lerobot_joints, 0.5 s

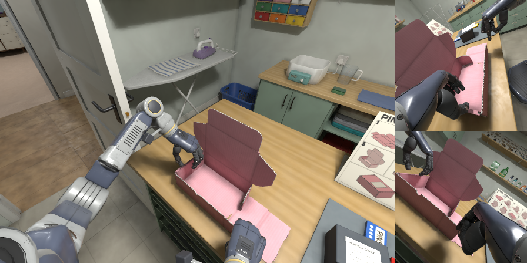R joints -31 -8 -36 123 -62 -91 67, 336 -32 947, 39 0 -92, 89 -26 37, 0, tips 21 44 81, 17 48 125, 6 44 74, -10 40 66, -23 39 60. L joints 33 57 -46 66 79 -98 -64, 527 162 966, -9 -4 -100, -7 100 -4, 31, tips 15 -24 124, 21 -70 125, 4 -70 125, -12 -70 122, -28 -72 109. Torso joints 618. Base. Head 14 40. Camera 116 22 1488, 74 18 -65, 24 -97 0
{"right_j1.pos": -30.7, "right_j2.pos": -8.5, "right_j3.pos": -36.3, "right_j4.pos": 123.3, "right_j5.pos": -61.7, "right_j6.pos": -91.5, "right_j7.pos": 66.9, "right_grip.pos": 0, "right_thumb_x.pos": 20.8, "right_thumb_y.pos": 43.9, "right_thumb_z.pos": 80.7, "right_index_x.pos": 17.5, "right_index_y.pos": 48.1, "right_index_z.pos": 124.6, "right_middle_x.pos": 5.9, "right_middle_y.pos": 43.6, "right_middle_z.pos": 74.2, "right_ring_x.pos": -10.3, "right_ring_y.pos": 39.7, "right_ring_z.pos": 66.4, "right_little_x.pos": -22.6, "right_little_y.pos": 38.7, "right_little_z.pos": 60.0, "left_j1.pos": 32.5, "left_j2.pos": 56.6, "left_j3.pos": -46.4, "left_j4.pos": 66.3, "left_j5.pos": 78.6, "left_j6.pos": -98.0, "left_j7.pos": -63.5, "left_grip.pos": 32, "left_thumb_x.pos": 15.1, "left_thumb_y.pos": -24.1, "left_thumb_z.pos": 123.9, "left_index_x.pos": 21.0, "left_index_y.pos": -69.6, "left_index_z.pos": 125.3, "left_middle_x.pos": 3.8, "left_middle_y.pos": -70.0, "left_middle_z.pos": 125.2, "left_ring_x.pos": -12.4, "left_ring_y.pos": -69.8, "left_ring_z.pos": 122.0, "left_little_x.pos": -27.7, "left_little_y.pos": -72.4, "left_little_z.pos": 108.8, "t1.pos": 617.7, "forward.pos": 0.0, "left.pos": 0.0, "turn_left.pos": 0.0, "pan.pos": 14.0, "tilt.pos": 40.2}

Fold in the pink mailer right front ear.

{"right_j1.pos": -30.8, "right_j2.pos": -8.3, "right_j3.pos": -36.4, "right_j4.pos": 123.3, "right_j5.pos": -61.7, "right_j6.pos": -91.7, "right_j7.pos": 66.8, "right_grip.pos": 0, "right_thumb_x.pos": 20.7, "right_thumb_y.pos": 44.1, "right_thumb_z.pos": 80.7, "right_index_x.pos": 17.4, "right_index_y.pos": 47.6, "right_index_z.pos": 124.1, "right_middle_x.pos": 5.9, "right_middle_y.pos": 43.8, "right_middle_z.pos": 74.2, "right_ring_x.pos": -10.3, "right_ring_y.pos": 39.7, "right_ring_z.pos": 66.3, "right_little_x.pos": -22.5, "right_little_y.pos": 38.8, "right_little_z.pos": 60.5, "left_j1.pos": 39.3, "left_j2.pos": 48.5, "left_j3.pos": -47.0, "left_j4.pos": 82.3, "left_j5.pos": 72.0, "left_j6.pos": -93.5, "left_j7.pos": -40.9, "left_grip.pos": 32, "left_thumb_x.pos": 15.2, "left_thumb_y.pos": -24.0, "left_thumb_z.pos": 123.9, "left_index_x.pos": 21.0, "left_index_y.pos": -69.1, "left_index_z.pos": 125.3, "left_middle_x.pos": 3.8, "left_middle_y.pos": -70.1, "left_middle_z.pos": 125.2, "left_ring_x.pos": -12.4, "left_ring_y.pos": -70.0, "left_ring_z.pos": 122.0, "left_little_x.pos": -27.8, "left_little_y.pos": -72.5, "left_little_z.pos": 108.9, "t1.pos": 617.0, "forward.pos": 0.0, "left.pos": -0.1, "turn_left.pos": 0.0, "pan.pos": 14.0, "tilt.pos": 40.2}
